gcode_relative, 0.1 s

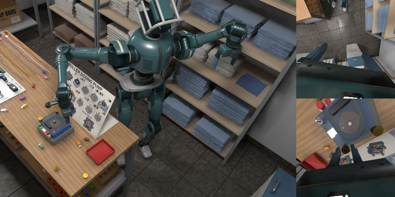R 173 -559 978, 1 -1 -100, -100 -7 -1, 32. L 397 232 1390, 0 0 -100, 0 100 0, 110. Base. Camera 1167 -654 2206, -59 36 -72, 40 91 12

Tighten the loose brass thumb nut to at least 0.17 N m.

T1 G91 G1 X0.0 Y0.1 Z-0.5 A-0.2 B0.0 C12.3 S31.8
